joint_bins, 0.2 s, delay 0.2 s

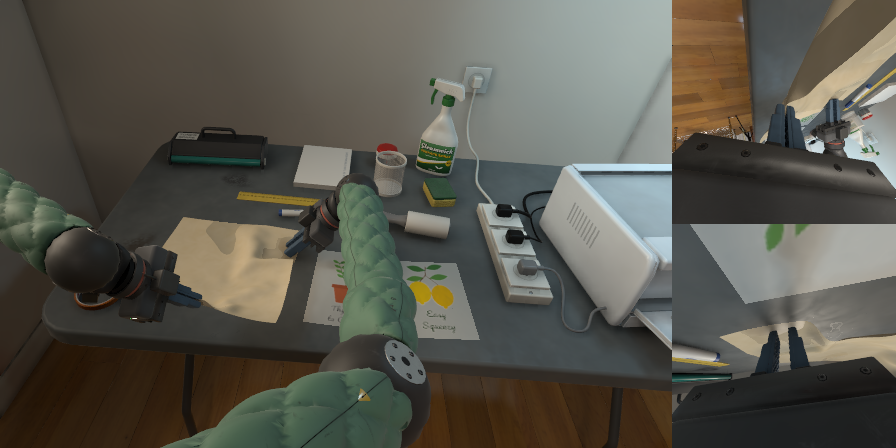R joints 61 -3 -76 48 99 -79 -92, 793 282 16, -45 46 -76, -71 -71 -1, 14. L joints 33 61 -71 140 11 -77 28, 529 217 90, 61 -5 -79, 63 63 45, 2. Torso joints 686. Camera 348 -307 685, 55 55 -63, 74 -67 6

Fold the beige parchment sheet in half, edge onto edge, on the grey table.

131 128 126 129 132 128 129 33 122 118 116 123 88 113 123 0 128
